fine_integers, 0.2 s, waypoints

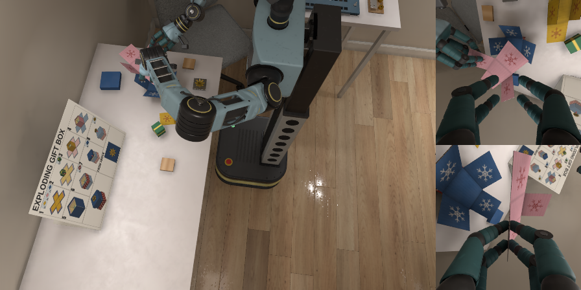R 506 -62 1014, 71 47 -53, 30 48 83, 0, tips 18 -4 131, 19 6 130, -19 4 131, -19 -6 130. L 494 81 1087, 32 -39 -86, -2 91 -42, 30, tips 18 23 131, 19 -23 132, -19 -23 131, -19 23 131. Base. Camera 165 760 2118, 3 -37 -93, -99 -13 2
50571,-6238,101412,8551,21851,10677,0,1833,-430,13071,1857,629,13007,-1857,433,13065,-1857,-627,13032,49365,8142,108724,-1309,27657,-6017,3000,1842,2317,13100,1857,-2303,13154,-1857,-2279,13084,-1857,2303,13125,0,0,0

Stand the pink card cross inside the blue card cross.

50281,-5736,101369,9731,21055,10083,8,1795,957,12368,1857,-1324,11919,-1857,-1896,11602,-1857,1199,12027,49372,8134,108751,-1308,27655,-6020,3035,1841,2318,13104,1857,-2395,13157,-1857,-2375,13135,-1857,2312,13119,-5,2,3
